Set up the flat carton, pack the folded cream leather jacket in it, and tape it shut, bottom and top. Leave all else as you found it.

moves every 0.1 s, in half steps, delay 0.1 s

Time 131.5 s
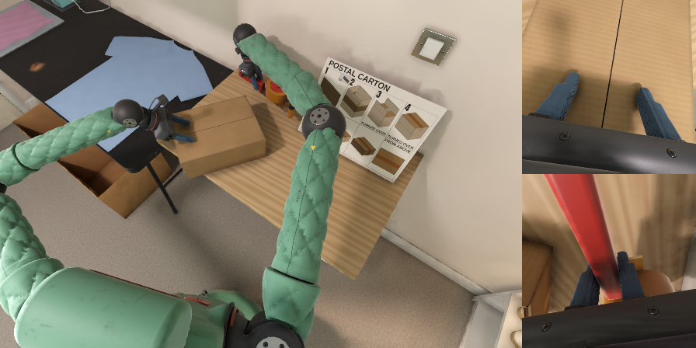C560 R489703472518598491562496578022e537642365 L428695405568570523532500405071e280678339

R504392490540510525500e575454459
R506392484542512525500e579456453
R508394476542512525500e583466447
R511398468542512525500
R515406462542510525500
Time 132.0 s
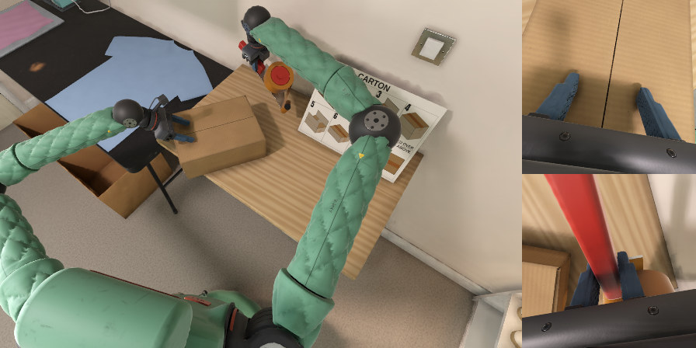C560 R490676469495596528572484567022e562627350 L428695405568570523532500405071e280678339

R519416458542510525500
R523428454540512525500
R523438448540512525500
R517454442542510525500
R513472434542512525500e575524435
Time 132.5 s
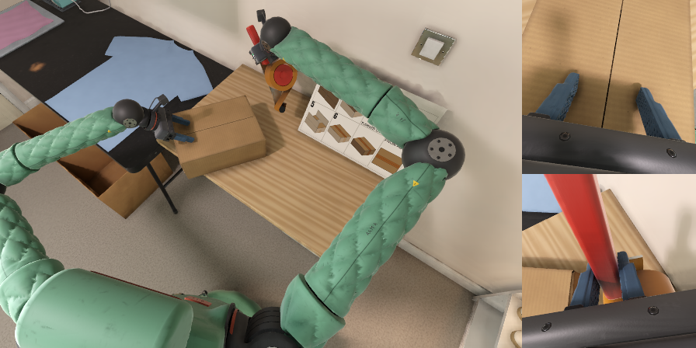C560 R495656457479574564583479551022e589625330 L428695405568570523532500405071e280678339

R509496430540512525500e569536441
R507516430540510525500e565558449
R507530432540510525500e559580461
R507534434536510523500e551592471
R505522454524506514500e530566485
